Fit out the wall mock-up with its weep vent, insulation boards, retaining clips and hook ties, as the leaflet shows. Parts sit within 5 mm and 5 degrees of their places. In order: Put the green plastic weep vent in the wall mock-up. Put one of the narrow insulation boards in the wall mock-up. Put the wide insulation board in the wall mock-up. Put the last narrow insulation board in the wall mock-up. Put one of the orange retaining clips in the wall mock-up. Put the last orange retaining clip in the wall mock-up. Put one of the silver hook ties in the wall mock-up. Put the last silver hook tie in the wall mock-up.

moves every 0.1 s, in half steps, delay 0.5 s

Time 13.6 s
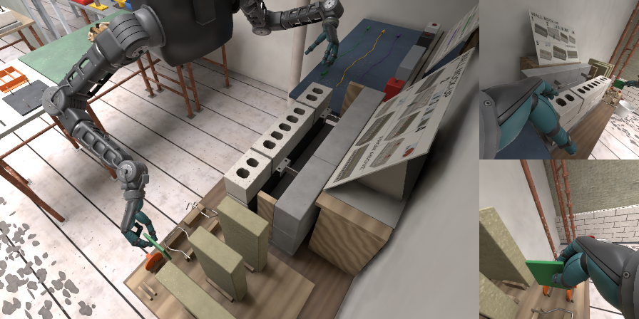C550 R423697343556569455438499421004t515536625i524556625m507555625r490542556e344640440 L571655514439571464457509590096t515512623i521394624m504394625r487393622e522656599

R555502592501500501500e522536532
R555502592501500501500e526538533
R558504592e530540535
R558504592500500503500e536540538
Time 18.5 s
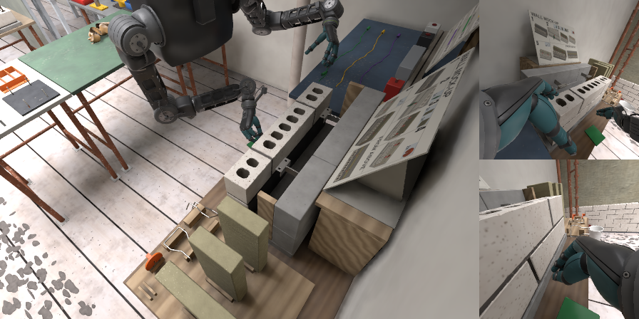C550 R511709451550576460442495419021t515529627i526565629m507565629r490540566e413679471 L571655514439571464457509590096t515512623i521394624m504394625r487393622e522656599

R500510511500466520500e488500469
R502510513502468518500e491500469
R503510511500468520500
R502512513500468520500
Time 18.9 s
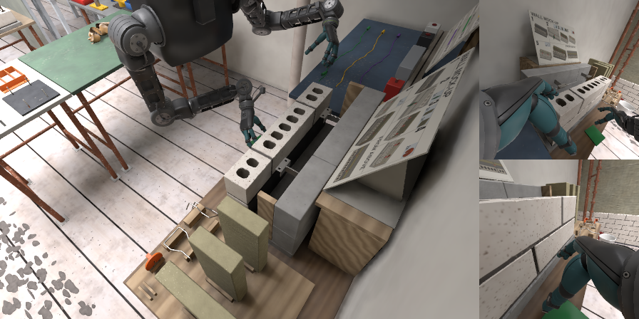C550 R510711453548582469460489409096t515489623i524599626m506604625r490540566e411679468 L571655514439571464457509590096t515512623i521394624m504394625r487393622e522656599

R502510513500466520500
R502510513500466520500
R502510513500468520500
R502510513500468520500
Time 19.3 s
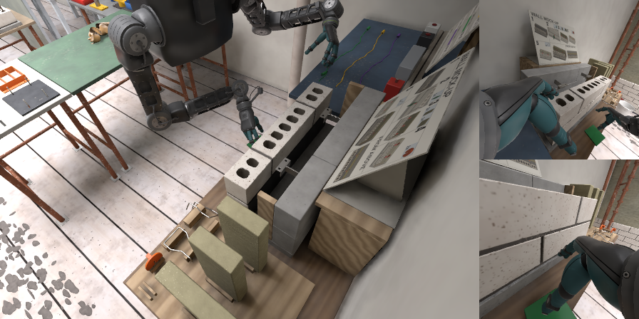C550 R510713456542589480485485402096t515488623i524601626m506607625r490540566e408679462 L571655514439571464457509590096t515512623i521394624m504394625r487393622e522656599

R502512513500468520500e504496470
R503512511500468520500
R504510513502466518500
R503510514502466518500
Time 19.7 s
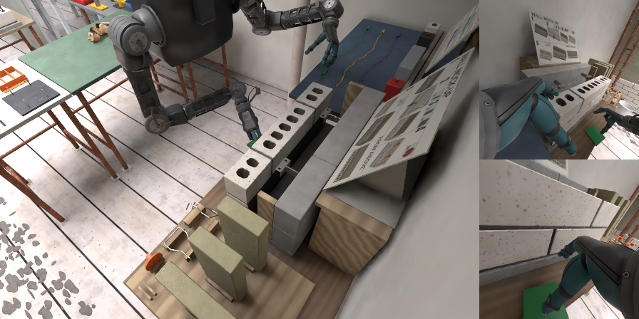C550 R510716459532594489511485402096t515488623i524601626m506607625r490540566e407679457 L571655514439571464457509590096t515512623i521394624m504394625r487393622e522656599

R502512513500468520500
R504510513500470520500
R503508511502474516500
R502506510500482511500
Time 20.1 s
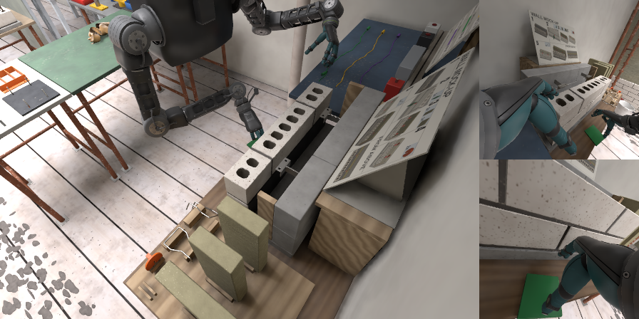C550 R510718462520598495535488407096t515488623i524601626m506607625r490540566e408678452 L571655514439571464457509590096t515512623i521394624m504394625r487393622e522656599

R499504504500490506500
hold
hold
hold
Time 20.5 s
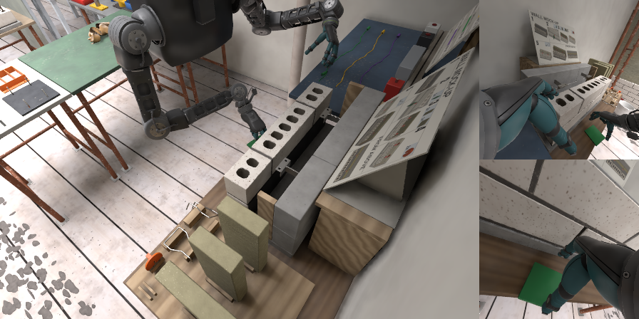C550 R511721466505600499559496420096t515488623i524601626m506607625r490540566e410677447 L571655514439571464457509590096t515512623i521394624m504394625r487393622e522656599

hold
hold
hold
hold
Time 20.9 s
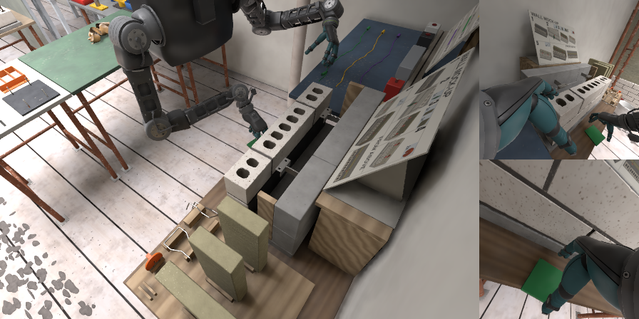C550 R510721467502600500565499424096t515488623i524601626m506607625r490540566e410677447 L571655514439571464457509590096t515512623i521394624m504394625r487393622e522656599

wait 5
R501508499
R501518499
R500530497499500501500
R500538497t500502501i500502499m500497500e504500496
R500540497
R501536496
R501526499501500501500
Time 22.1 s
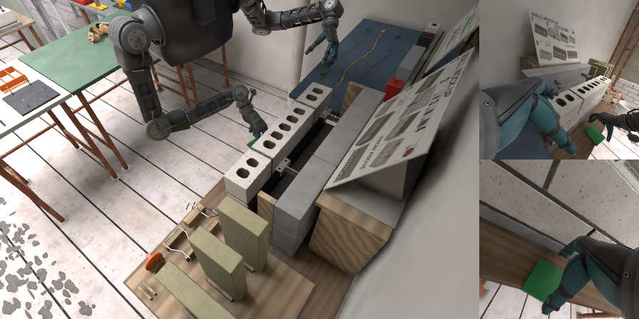C550 R511723466502600500565499424096t515488623i524601626m506607625r490540566e410677447 L571655514439571464457509590096t515512623i521394624m504394625r487393622e522656599

R500516500
R500506500
hold
hold
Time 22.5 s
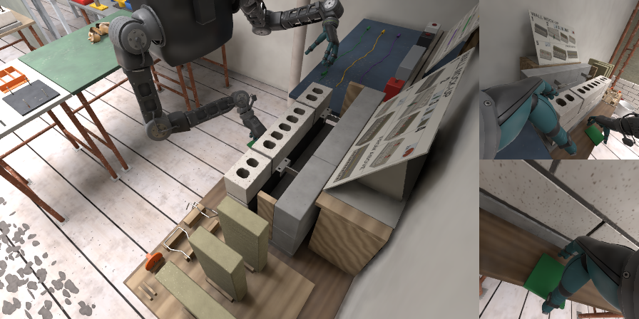C550 R511730466501600499565499424096t515489623i523599626m506604625r490540566e411677446 L571655514439571464457509590096t515512623i521394624m504394625r487393622e522656599

hold
R500504500
hold
Ri500505498
R499502501t500505501i500500499m500495500
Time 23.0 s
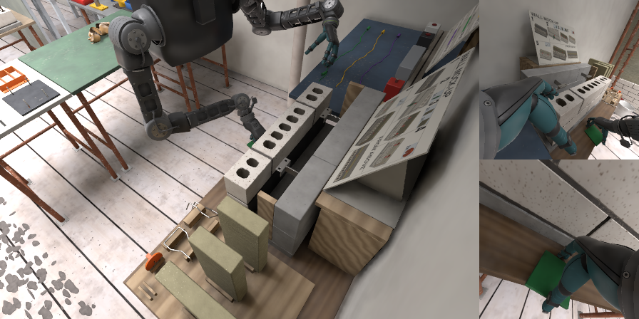C550 R511733466501600499565499424096t515490624i523599626m506603625r490540566e411677447 L571655514439571464457509590096t515512623i521394624m504394625r487393622e522656599

Ri500500499
Rt500506500m500495500
Rt500504500m500494501
Rt500504500
Rt500499500i501507498m500494500
hold
Rm500495500
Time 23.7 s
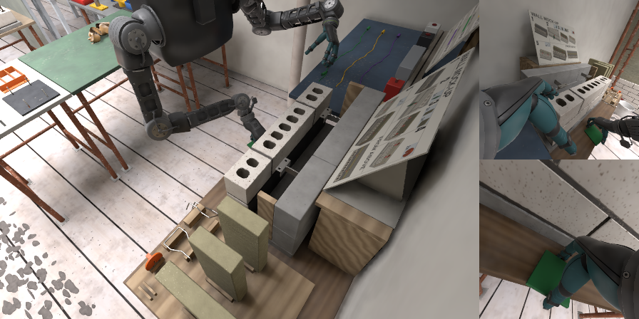C550 R511733466501600499565499424088t515495625i523597627m506600625r490540566e411677447 L571655514439571464457509590096t515512623i521394624m504394625r487393622e522656599

Rm500494500
hold
hold
Rt500506501i500501500m500498501
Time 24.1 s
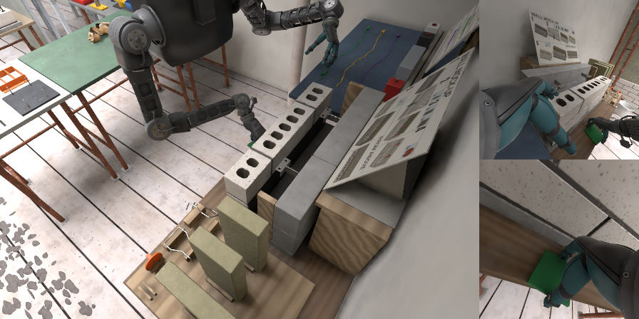C550 R511733466501600499565499424087t515496624i523599626m506597625r490540566e411677447 L571655514439571464457509590096t515512623i521394624m504394625r487393622e522656599

Rt500510502i500499501m500497501r500500497
R499504499
R499504499t500507501m500496500r500500497
Rr500500497
hold
Rt499506501r500500497
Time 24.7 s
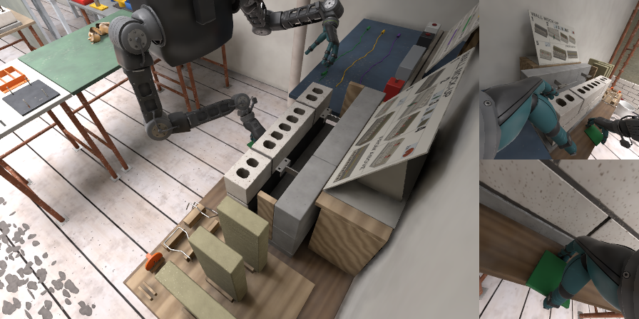C550 R511733466501600499565499424088t515496624i524602626m506594625r490540566e411677447 L571655514439571464457509590096t515512623i521394624m504394625r487393622e522656599

hold
R499502499500498500500
R497500497500494500500r500501499
R494498492501484501500
R491498489501474501500m501494501r500501499
R490498487500466500500
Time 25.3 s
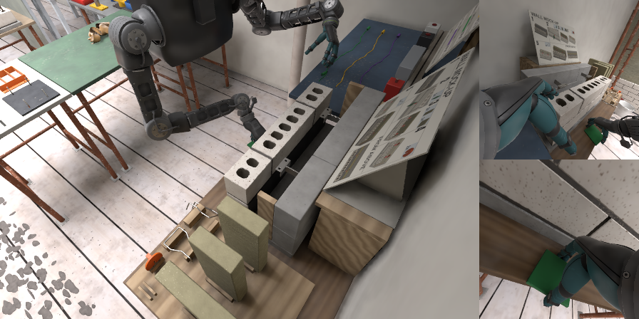C550 R511733466501600499565499424085t515497625i524599626m506595625r490540560e411677447 L571655514439571464457509590096t515512623i521394624m504394625r487393622e522656599

R488500489501464499500t499505500r500501499
R488500489501464499500
R487500487500464500500
R487500487500464500500e485476447
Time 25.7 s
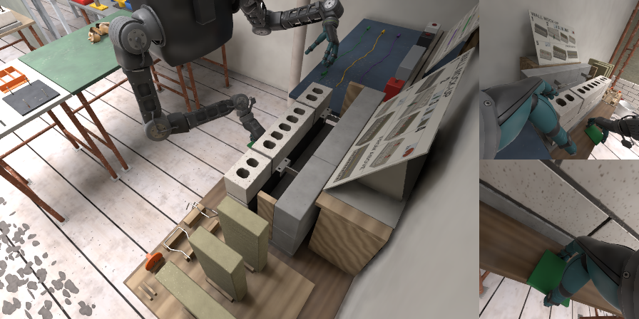C550 R510733465500600499571499429085t515498625i524599626m506596625r490541558e408676443 L571655514439571464457509590096t515512623i521394624m504394625r487393622e522656599

R488500489501464501500
R487502487501464501500
R488502489501464499500
R488500489501464499500
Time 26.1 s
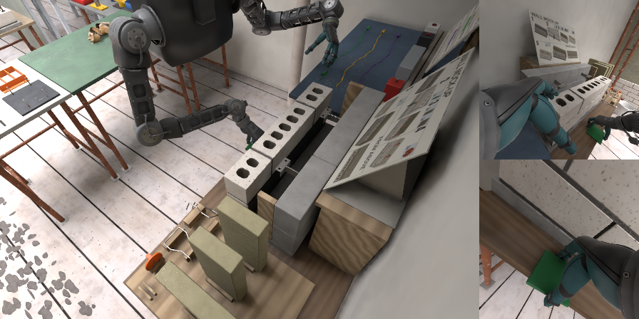C550 R508732463501600500585499447085t515497625i524599626m507595626r490542557e404674436 L571655514439571464457509590096t515512623i521394624m504394625r487393622e522656599

R488500489501464501500
R490500487501464501500t501506501i500501500m499494500
R490500487500464500500
R487502487500464500500
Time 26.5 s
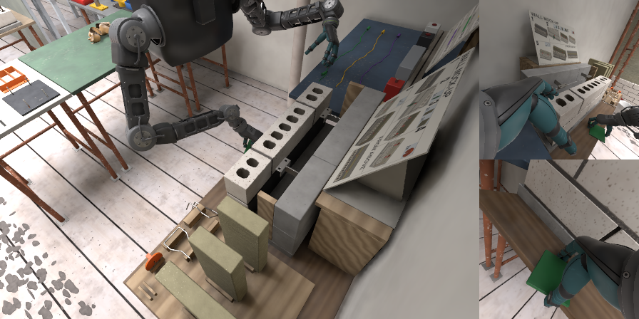C550 R505732460501600500597499474085t515497624i524599626m507595626r490542557e401668423 L571655514439571464457509590096t515512623i521394624m504394625r487393622e522656599

R487502490501464501500e512460450
R488500489503464500500
R488500486501464501500
R488502489501464501500t498506501
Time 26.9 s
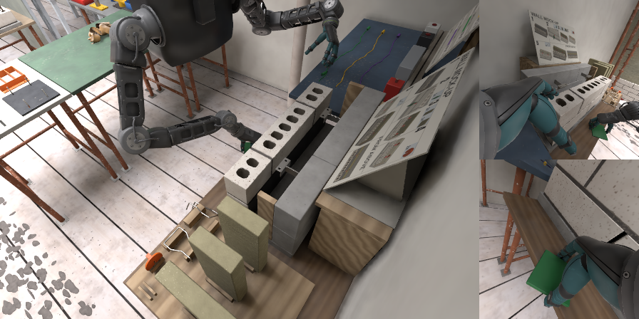C550 R503732458501600501600499497085t515497624i524599626m506595626r490542557e400663416 L571655514439571464457509590096t515512623i521394624m504394625r487393622e522656599

R490502490500466500500
R491500492500472500500
R493500493501482501500
R496500496501490501500
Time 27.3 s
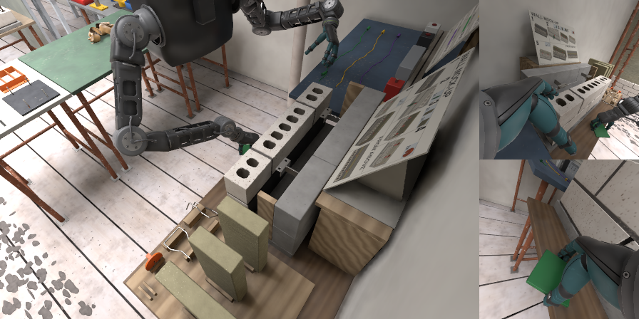C550 R500732456502600501597498523085t516497625i524600626m506595626r490542557e402655406 L571655514439571464457509590096t515512623i521394624m504394625r487393622e522656599

hold
hold
hold
hold
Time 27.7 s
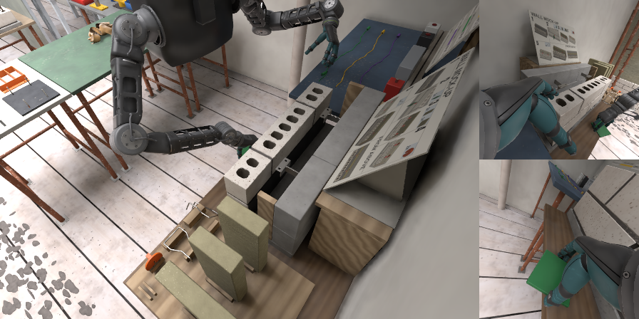C550 R498732454502600501588498547085t515497625i524600626m506595626r490542557e407646398 L571655514439571464457509590096t515512623i521394624m504394625r487393622e522656599

R500502500
R503504500t500504501m501496500
Rt500501500m500498500
R500502500t500499500i500501500m500501500
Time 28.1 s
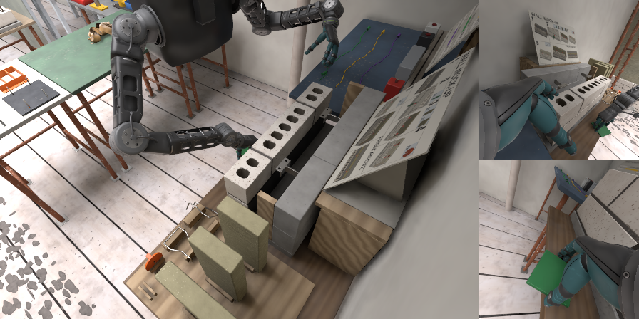C550 R498732453501600502587498550085t515497625i524600626m506595626r490542557e407645397 L571655514439571464457509590096t515512623i521394624m504394625r487393622e522656599

Rt500498500i500502499m499504500
Rt500496499m500506500
Rt500492498i500504499m500512500r500499504
Rt500491498i500506498m501512500r500499505
Ri500506498m501510499r500499506
Rt500499500i500504499r500499505
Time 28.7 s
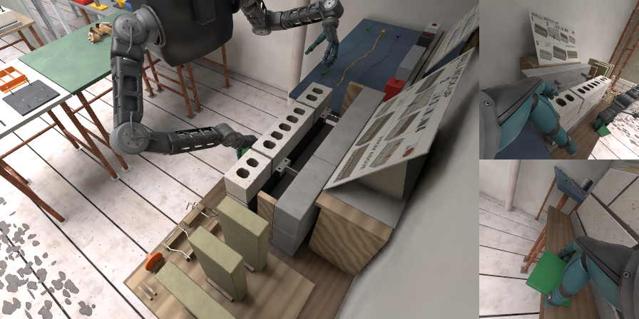C550 R498733453501600502587498550087t515495624i524600626m506596625r490542557e408645397 L571655514439571464457509590096t515512623i521394624m504394625r487393622e522656599

Ri500504499m500501500
R500498500t500502501m500497501
R500488500m500496500
R500478500t500506502i500494501m500491500
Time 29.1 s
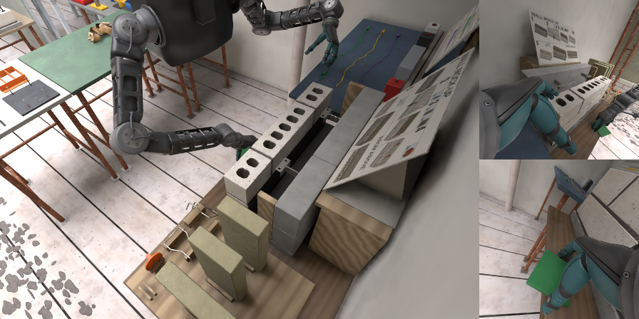C550 R498733453501600502587498550096t515486622i523601626m506609625r490541562e408645397 L571655514439571464457509590096t515512623i521394624m504394625r487393622e522656599

R496470499506506497500t500514502i500488501m500486500
R490468502511516494500t500515501m500488500
R480478503520528488500i500494499m500488500
R473490505525538485500t500508499i501493499m500488500
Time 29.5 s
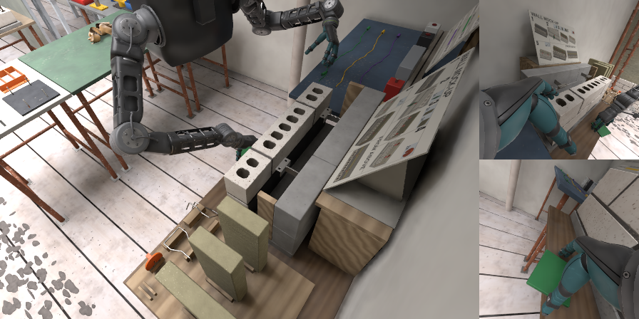C550 R498733453501600502587498550096t515488623i523604625m506609625r490540566e408645397 L571655514439571464457509590096t515512623i521394624m504394625r487393622e522656599

R470496505529544484500t500511499i500491499m500488500
R472496506529546484500t500513500i500491500m500488500
R473496505529546487500t500512500i500489500m500488500
R473496505528546491500t500509500i500488500m500493500
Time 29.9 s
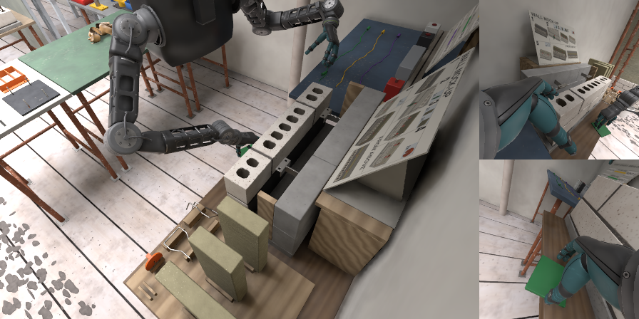C550 R497726453505600507590493543076t515502625i523592626m506595625r490540566e403644397 L571655514439571464457509590096t515512623i521394624m504394625r487393622e522656599

R476498505530546492500t500502500i500498500m500499500
R476500505530546495500t500501500i500496500m500497500
R475500503528546497500t500499500i500498500m500498500
R476498502530548498500t501504499i500495499m500496499r500500499
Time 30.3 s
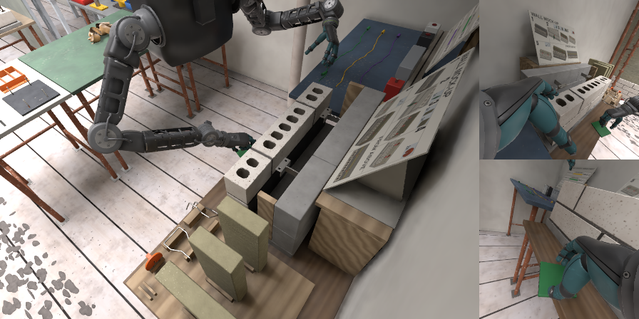C550 R492725455520595524597477509051t515515624i523582626m506579625r490540566e384650406 L571655514439571464457509590096t515512623i521394624m504394625r487393622e522656599

R477500503528548500500t500501500i500499500m500499500r500500501
R480500503530548501500t500505499i500497499m500498499r500500499
R483502506531546502500t500500501i500499500m500500501r500500501
R485502505530546504500t500505500i500497500m500497500r500500499
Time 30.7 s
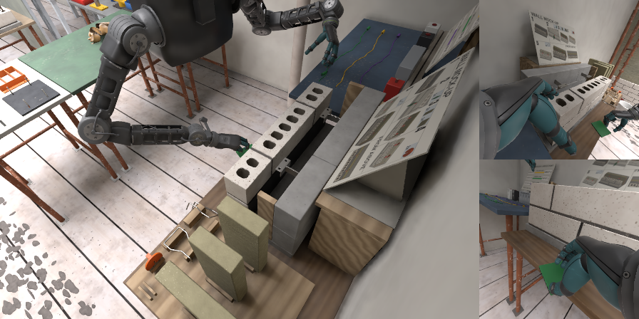C550 R487724456534587535593475472039t515520624i524574626m506573625r490540566e367655425 L571655514439571464457509590096t515512623i521394624m504394625r487393622e522656599

R486504506530546504500t500501500i500500501m500499500r500500501
R486504506531546505500t500499500i500502500m500501500
R487506504534544505500i500502500e510492599
R489506503534544505500e516490587
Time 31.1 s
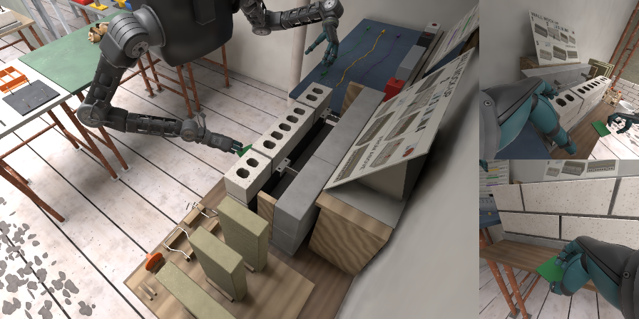C550 R483723457547579539577485438032t515523624i524570625m506571625r490540565e357658449 L571655514439571464457509590096t515512623i521394624m504394625r487393622e522656599

R490506504535542504500e521490582
R492508506537540502500
R493510504538540501500
R492510503538538501500e515494537
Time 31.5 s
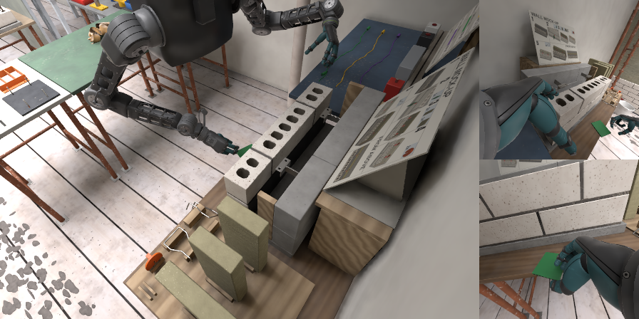C550 R480724458557572539552505415032t515524624i524571625m506571625r490540566e356658474 L571655514439571464457509590096t515512623i521394624m504394625r487393622e522656599

R492510503540538499500e503498508
R492512500541536498500e497502492
R493514499542536496500e500502492
R494514500542534494500e503502500
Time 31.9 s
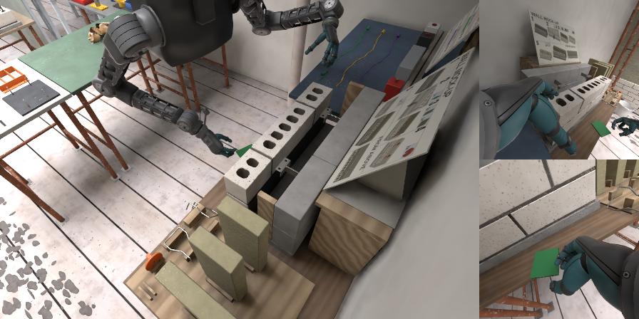C550 R478725458569561538521533408033t515523624i524571625m506571625r490540566e361655494 L571655514439571464457509590096t515512623i521394624m504394625r487393622e522656599

R496514501541534492500e504500507
R496514501542534491500e499502496
R494516500542532488500e493504482
R493518499542532485500e493504482
